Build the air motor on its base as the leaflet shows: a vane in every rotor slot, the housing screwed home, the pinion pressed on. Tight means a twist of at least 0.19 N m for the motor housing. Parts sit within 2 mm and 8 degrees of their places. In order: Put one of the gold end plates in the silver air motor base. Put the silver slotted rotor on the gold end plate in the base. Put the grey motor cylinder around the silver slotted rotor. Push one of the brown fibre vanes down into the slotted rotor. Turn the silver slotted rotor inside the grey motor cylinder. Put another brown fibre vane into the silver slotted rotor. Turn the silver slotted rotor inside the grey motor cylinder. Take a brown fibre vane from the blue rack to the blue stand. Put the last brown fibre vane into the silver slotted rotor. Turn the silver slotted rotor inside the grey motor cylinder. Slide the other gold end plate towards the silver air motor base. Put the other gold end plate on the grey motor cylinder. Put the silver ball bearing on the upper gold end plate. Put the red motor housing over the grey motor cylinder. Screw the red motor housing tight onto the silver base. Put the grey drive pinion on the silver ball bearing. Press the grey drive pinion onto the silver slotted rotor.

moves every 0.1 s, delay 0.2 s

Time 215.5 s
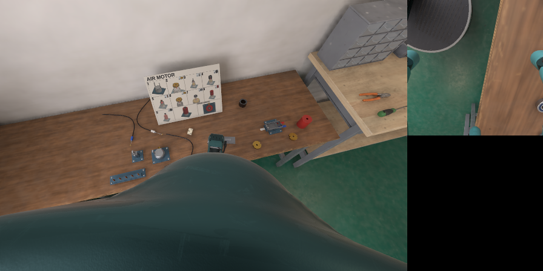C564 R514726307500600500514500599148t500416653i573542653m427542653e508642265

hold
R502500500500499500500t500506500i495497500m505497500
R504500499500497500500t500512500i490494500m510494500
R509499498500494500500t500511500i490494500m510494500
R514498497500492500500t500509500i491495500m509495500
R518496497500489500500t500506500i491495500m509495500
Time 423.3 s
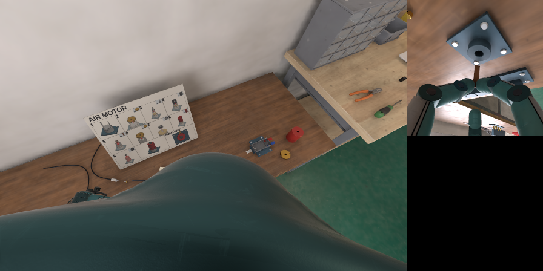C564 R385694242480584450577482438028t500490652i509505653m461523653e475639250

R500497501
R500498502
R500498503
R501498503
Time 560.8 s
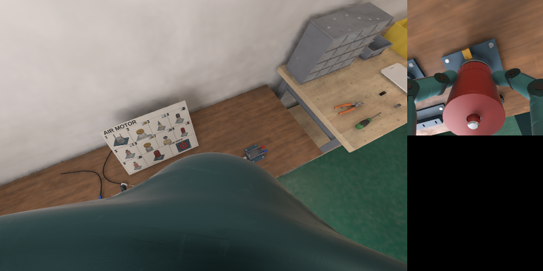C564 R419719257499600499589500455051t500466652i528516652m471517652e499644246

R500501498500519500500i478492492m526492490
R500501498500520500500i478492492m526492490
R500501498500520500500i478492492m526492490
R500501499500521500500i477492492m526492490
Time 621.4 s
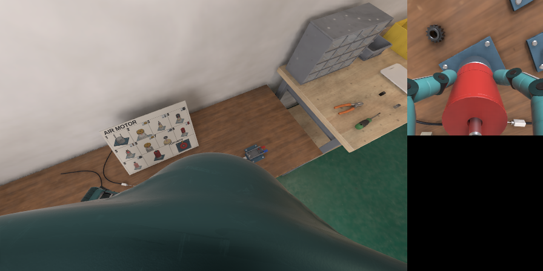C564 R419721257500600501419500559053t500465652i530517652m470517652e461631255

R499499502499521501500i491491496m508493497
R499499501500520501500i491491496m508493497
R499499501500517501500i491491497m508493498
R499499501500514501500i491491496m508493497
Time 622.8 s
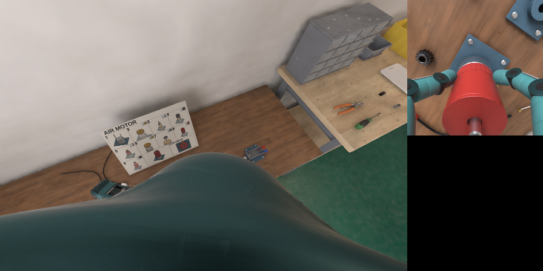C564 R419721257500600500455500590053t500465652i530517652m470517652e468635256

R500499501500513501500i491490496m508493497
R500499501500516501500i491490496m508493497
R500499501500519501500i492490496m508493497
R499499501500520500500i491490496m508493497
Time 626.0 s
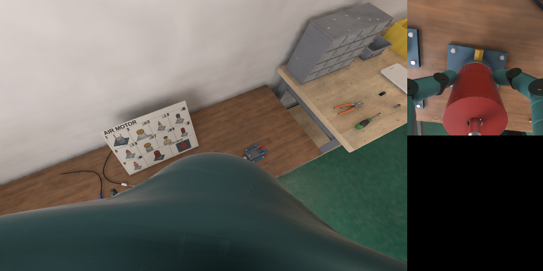C564 R419721257500600500600500506053t500465652i530517652m469518652e499644247

Ri492490497m507492497
Ri492490497m507492497
Ri492490497m507492497
Ri492490496m507492497
Ri492490496m507492497
R500498500i492490496m507492497
Ri492490497m507492497
Ri492490497m507492497
Ri492490497m508492497
Rt500505499i496495499m504496499
Rt500500499i499500500m500500501
Rt500499500i501500500m499500500
Rt500498500i501501500m499501500
Rt500498500i502501499m499501499
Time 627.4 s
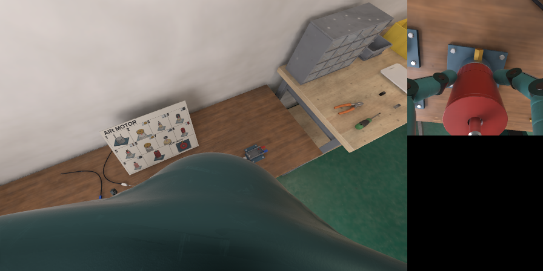C564 R419721257500600500600500505055t500465652i531518653m469518653e499644247

Rt500497500i502501499m498501499
Rt500493501i506504500m494503500
Rm495503500
hold
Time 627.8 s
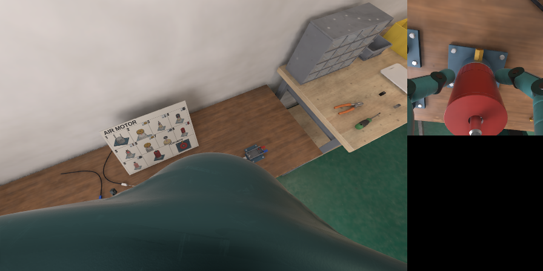C564 R419721257500600500600500505060t500462652i533519652m466519652e499644247

Rt500498500
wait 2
R500500500500499500500
R499500500500496500500
R499500500500491500500
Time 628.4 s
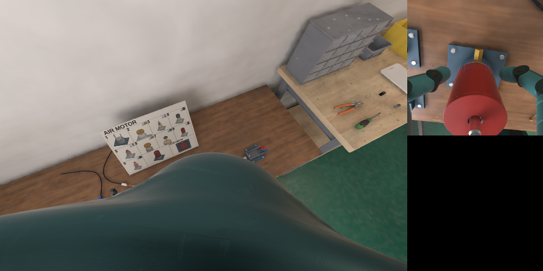C564 R419721257500600500600500505072t500456653i538522652m462522652e499644247

R500500501500487500500
R500500501500482500500
R500500500500476500500
R499499500500471500500
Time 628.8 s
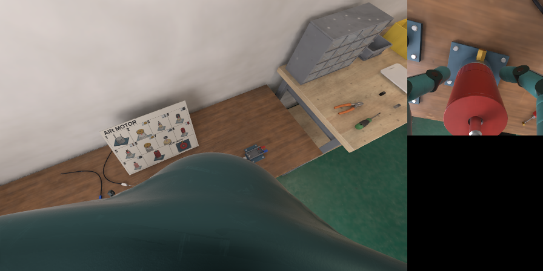C564 R419721257501600500598499519072t500456653i538522653m462522652e498644247

R500499500500468500500
R500499500500467500500
R500500500500467500500
R500500501500467500500
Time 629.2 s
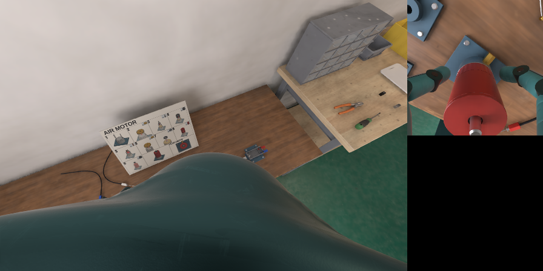C564 R419721257500600500582500557072t500456653i538522653m462522652e494643249

R500500501500467500500
R499500500499467500500
R499500500500467499500
R500500500500467499500
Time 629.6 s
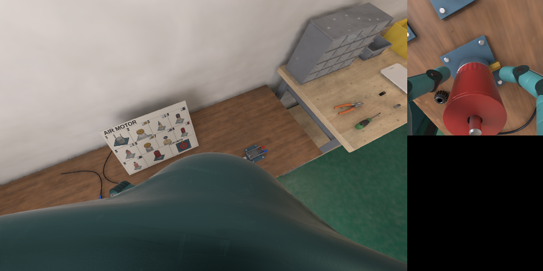C564 R419721257500600501547500588072t500456653i538522653m462522652e488642251

R500500500500467500500
R500500500500467500500
R500500500500467499500
R500500500500467499500
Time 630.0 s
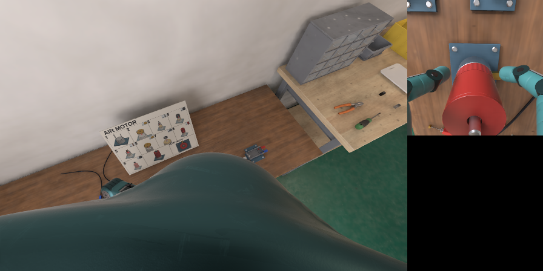C564 R419721257499600501502500600072t500456653i538522653m462522652e479640254

R499500500500467500500
R500500500500468500500
R500499500500468499500
R500499500500467499500
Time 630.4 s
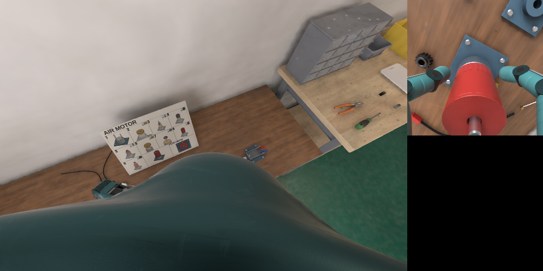C564 R419721257499600500456499590072t500456653i538522653m462522652e470636256

R500499500500467500500
R500500500500467500500
R500500500500467500500
R500499499500467500500
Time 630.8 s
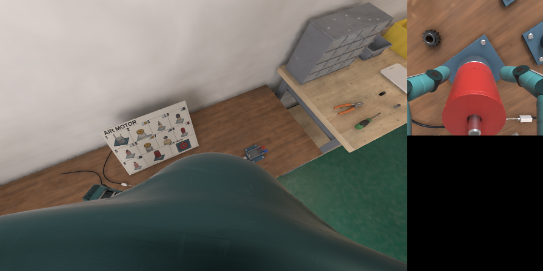C564 R419721257499600500420499560072t500456653i538522653m462522652e463632255

R500499499501467500500
R500500499501467500500
R500500500500467500500
R500500500500468500500
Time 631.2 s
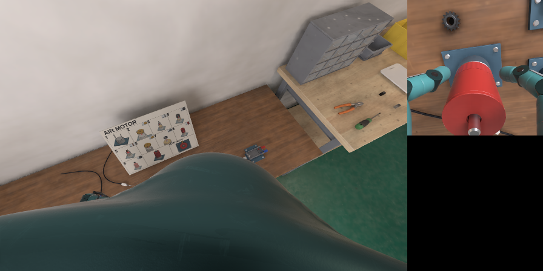C564 R419721257499600500401499517072t500456653i538522653m462522652e459630252

R500500500501468500500
R501500500501467500500
R500500500500467500500
R500500499500467500500
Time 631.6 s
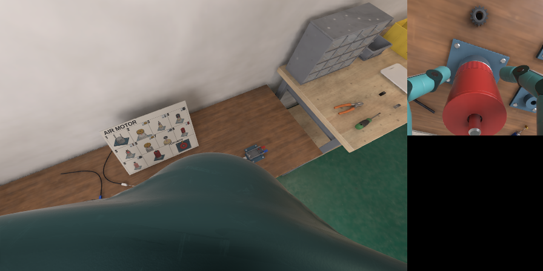C564 R419721257499600500404499471072t500456653i538522653m462522652e459631249

R500500500500467500500
R501500500501467500500
R500500500501468500500
R501500499500467500500
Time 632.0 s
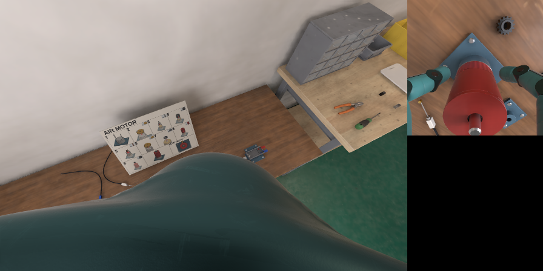C564 R419721257500600499428499430072t500456653i538522653m462522652e465634246

R500500500500467500500
R500500500500467501500
R500500500500467501500
R501500500500467500500
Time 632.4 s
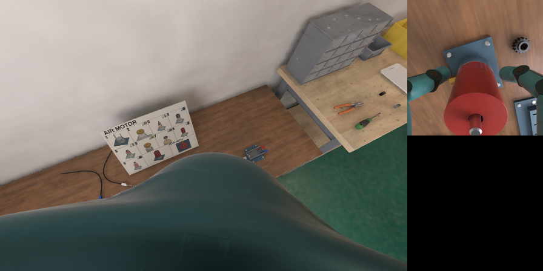C564 R418721257500600500468500405072t500456653i538522653m462522652e473638244

R500500500500468500500
R500500500500468501500
R500500500500467501500
R501500500500467500500
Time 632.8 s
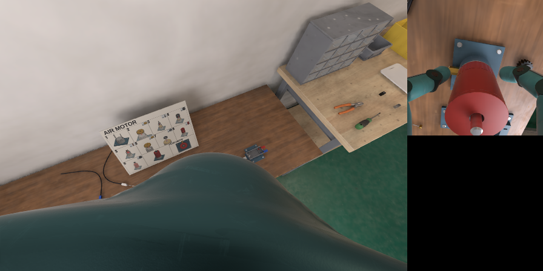C564 R418721257501600499513499401072t500456653i538522653m462522652e482641244

R500500500500467500500
R500500500500467501500
R500500501500467501500
R501501500500468500500
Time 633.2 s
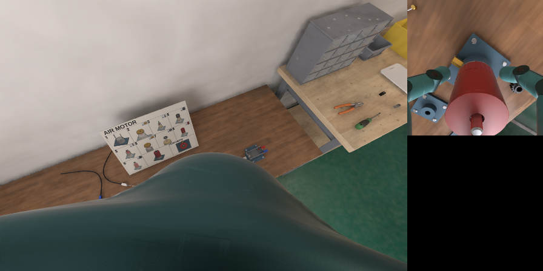C564 R418721257501600500557499418072t500456653i538522653m462522652e490643245

R501501500500469500500
R500500500500473500500
R501499501500478500500
R501499501500484501500
